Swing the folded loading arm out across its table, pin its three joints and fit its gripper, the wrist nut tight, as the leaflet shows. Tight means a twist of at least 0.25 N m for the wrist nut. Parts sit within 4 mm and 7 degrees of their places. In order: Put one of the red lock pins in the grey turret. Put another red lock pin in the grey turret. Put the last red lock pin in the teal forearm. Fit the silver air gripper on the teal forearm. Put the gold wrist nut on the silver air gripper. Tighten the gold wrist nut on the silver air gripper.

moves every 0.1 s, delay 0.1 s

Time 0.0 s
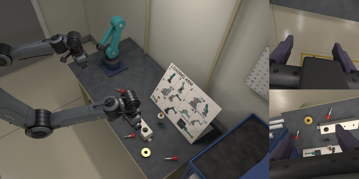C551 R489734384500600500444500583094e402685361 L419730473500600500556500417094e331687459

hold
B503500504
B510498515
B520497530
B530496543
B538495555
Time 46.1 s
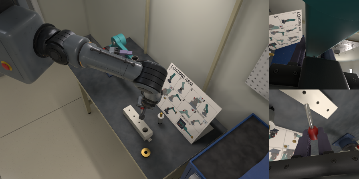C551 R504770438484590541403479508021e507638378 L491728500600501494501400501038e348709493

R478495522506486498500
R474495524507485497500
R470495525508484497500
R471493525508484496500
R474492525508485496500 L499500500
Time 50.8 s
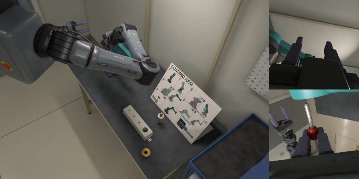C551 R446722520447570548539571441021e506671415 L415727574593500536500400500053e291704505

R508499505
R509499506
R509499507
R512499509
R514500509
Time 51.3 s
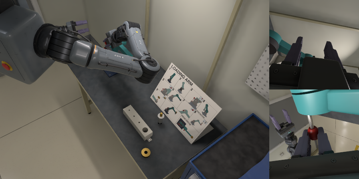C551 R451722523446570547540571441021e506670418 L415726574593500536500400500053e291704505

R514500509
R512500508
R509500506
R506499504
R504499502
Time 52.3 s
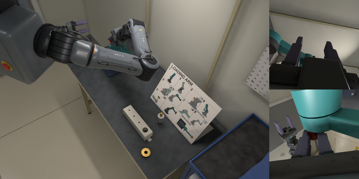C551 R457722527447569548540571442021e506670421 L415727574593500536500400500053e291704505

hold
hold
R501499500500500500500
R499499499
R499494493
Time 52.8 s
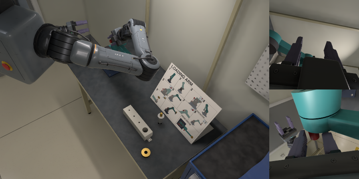C551 R458722527447570548540571442037e506670420 L415726574593500536500400500053e291704505

R498489485
R494488479
R488489476
R484491478
R483495482
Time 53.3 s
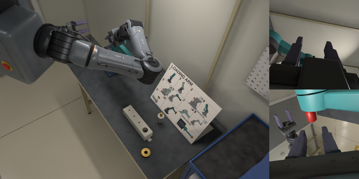C551 R454716518447570548540571442037e508666413 L415727574593500536500400500053e291704505

R489498490
hold
hold
hold
B499500499
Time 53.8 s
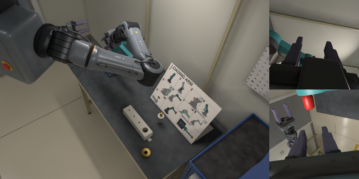C551 R450715514447570548540571442037e509665410 L415726574593500536500400500053e291704505

B491495490
B478487475
L501502496500500500500 B467480462
B463478458
B467481464
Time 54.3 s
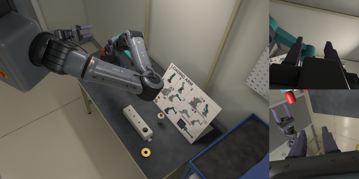C551 R458715495451570552535571438037e508665391 L428727557596500528500400500053e297704500

B479488478
hold
hold
hold
hold
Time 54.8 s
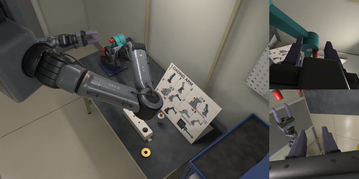C551 R461715482454569555531571437037e505665370 L435726546597500523500400500053e303704494

hold
hold
hold
R505506496499502497500
R511513492497505493500
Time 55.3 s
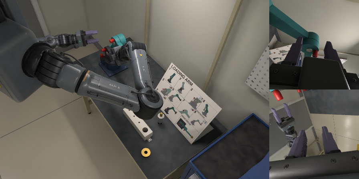C551 R462716482455570555531571436037e505665370 L435727546597500523500400500053e303704494

R515518489496507490500
R518521488495508488500
R521523486495509487500
R522524485495509487504
R521524484494509486500
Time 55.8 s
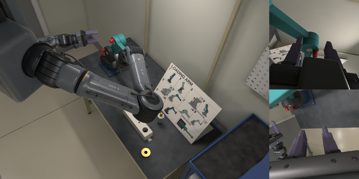C551 R471727475478582554535558426037e505664366 L435727546597500523500400500053e303704494

R521523485494509486500
R521523485495510486500
R521524484495510486500
R521523484495509486500
R522522485496509486500
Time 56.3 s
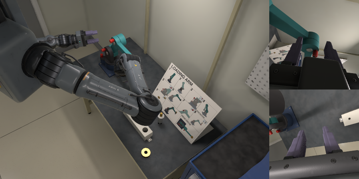C551 R483740466510589545533540415041e504666365 L435727546597500523500400500053e303704494

R522522485496510486500
R522522483495510486500
R521522483495510486500
R521521484496509486500
R521521484496509486500
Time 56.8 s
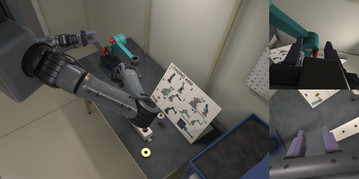C551 R495752457540586533525524406041e501671365 L435727546597500523500400500053e303704494

R521521484496510486500
R520521484496510486500
R520520484496509485500
R521520483496509485500
R521520483497509486500
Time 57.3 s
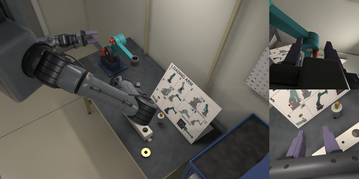C551 R506764448566573516512511401041e500675369 L435727546597500523500400500053e303704494

R520519483497509486500
R520518484496509485500
R519519484496508486500
R519519484497508487500
R520518485497507488500
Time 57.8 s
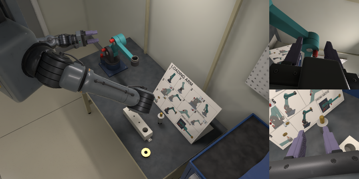C551 R517774438585553499498503400041e500678382 L435727546597500523500400500053e303704494

R520517488497506491500
R520513493499504495500
R517510496500502497500
R510505498
hold
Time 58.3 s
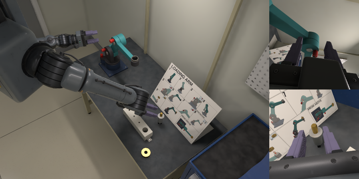C551 R527781434590542491490500401041e495685389 L435727546597500523500400500053e303704494

hold
hold
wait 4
R506503500
R511506499
R515507499
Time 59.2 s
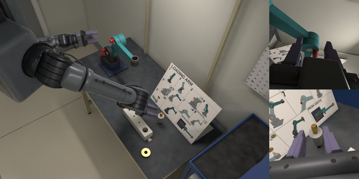C551 R528782434590542491490500401041e495685389 L435727546597500523500400500053e303704494

R516507499
R513506499
R509505499
hold
hold
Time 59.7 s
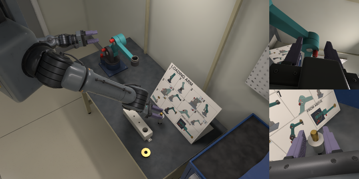C551 R536786433590542491490500401041e494686391 L435727546597500523500400500053e303704494

R500500500
R501500500500500500460
hold
hold
hold
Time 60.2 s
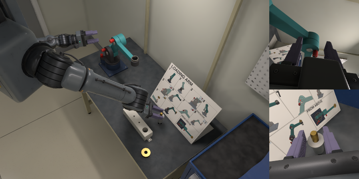C551 R536786433590542491490500401036e494686391 L435727546597500523500400500053e303704494

hold
hold
R500499500
R500495500
R500489500
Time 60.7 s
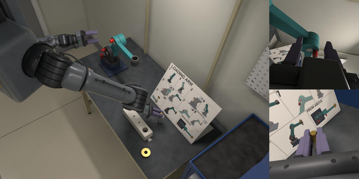C551 R536786433590542491490500401015e494686391 L435727546597500523500400500053e303704494

R501485500
R501484500
R500486500
R500488500
R500492500
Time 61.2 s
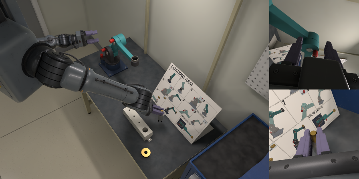C551 R536778433590542491490500401015e498681387 L435727546597500523500400500053e303704494

hold
hold
hold
R498492505499497504500
R494482509498493507500
R493474513497491509500
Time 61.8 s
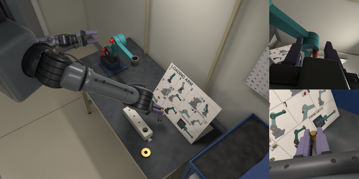C551 R535776434589544492492500400015e499679385 L435727546597500523500400500053e303704494

R491471515497489511500
R489468517498487512500
R489466517498486512500
R489466518498485511500
R488466518499484510500
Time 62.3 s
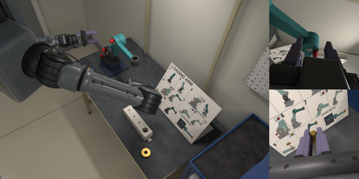C551 R530760442578562509514496401015e505665373 L435727546597500523500400500053e303704494

R488466518500484509500
R488466518500484509500
R488467518500483508500
R489467517501482507500
R489467517502482506500
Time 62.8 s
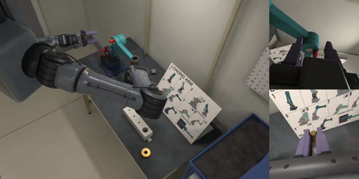C551 R523741452560574530544500410015e507653363 L435727546597500523500400500053e303704494

R488467517502482505500
R488468517502482505500
R489469517503482504500
R489469516504482504500
R488470515504482503500
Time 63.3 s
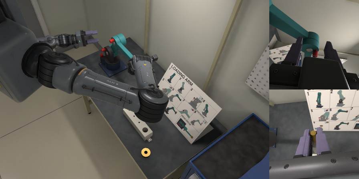C551 R517724461539577550571509431015e506644355 L435727546597500523500400500053e303704494

R489471515505483502500
R489472515505483501500
R489471515505482501500
R489473515506482501500
R490474515506482500500
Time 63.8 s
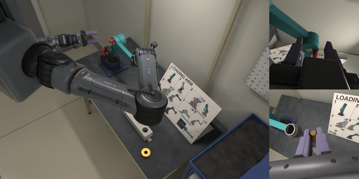C551 R511708469516573566590517460015e505640350 L435727546597500523500400500053e303704494

R489475514506482499500
R488476514507483499500
R489477513508483499500
R489479513508483499500
R489480513508483498500
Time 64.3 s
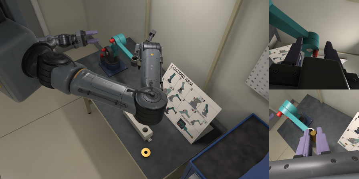C551 R505694477493564576598518494015e505638350 L435727546597500523500400500053e303704494

R489483513508484498500
R490485512508484498500
R490489512509484497500
R490493512509484497500e505502513
R489501511509484497500
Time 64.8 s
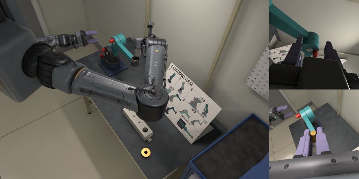C551 R499686484471553580596511527015e507640354 L435727546597500523500400500053e303704494

R491505511509485497500
R491510509508488498500
R493510507506491498500
R497507503503495499500
hold
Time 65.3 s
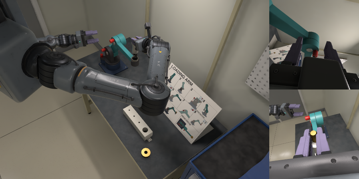C551 R494689490454543577586501551015e509643361 L435727546597500523500400500053e303704494

R501499500
R500499500
R500500500
R500503500501500500500
R500507500
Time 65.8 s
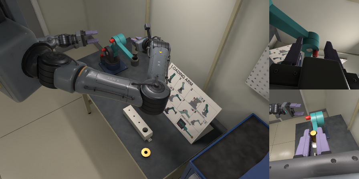C551 R494690490453543577585500552015e509644362 L435727546597500523500400500053e303704494

R500512499
R500516499
R500517499
R500517500
R500515500
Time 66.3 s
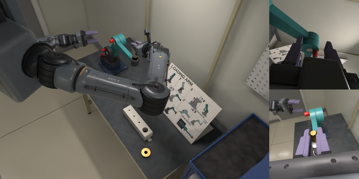C551 R494697489453542577585500552015e509646363 L435727546597500523500400500053e303704494

R500512500
R500511500
R500511500
R500513500
R500515500
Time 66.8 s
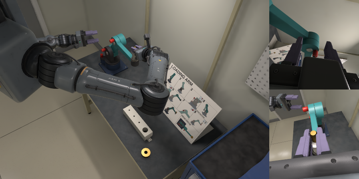C551 R494704490453542577585500552015e509648364 L435727546597500523500400500053e303704494

R500516500
R500515500
R501514500
R500513500
R500510500
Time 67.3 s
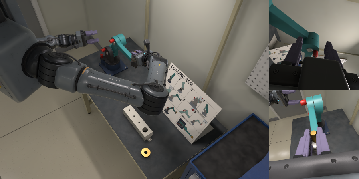C551 R494713490452542577585500552015e509651366 L435727546597500523500400500053e303704494

R500507500
hold
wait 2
R500500500500500500515
hold
hold
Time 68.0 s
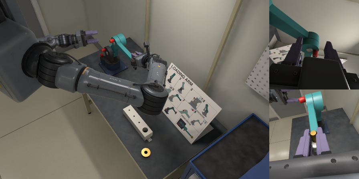C551 R493715490453542577585500552015e508653367 L435727546597500523500400500053e303704494

hold
hold
hold
R502497497
R505490492
R507488486498500500500
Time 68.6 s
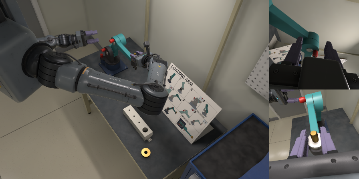C551 R494715489453542577585500552030e508652367 L435727546597500523500400500053e303704494

R508493479496501500500
R508503473494502499500
R508517467490503499500
R507527463487504499500
R506534460485504499500
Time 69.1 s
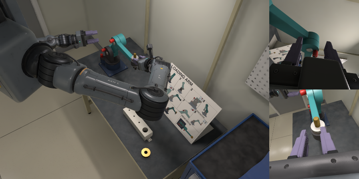C551 R498715476455550574587504549030e507647357 L435727546597500523500400500053e303704494

R505537458485505499540
R506538459485505499540
R506538458484506498540
R506537459485506498540
R506537458485506498540
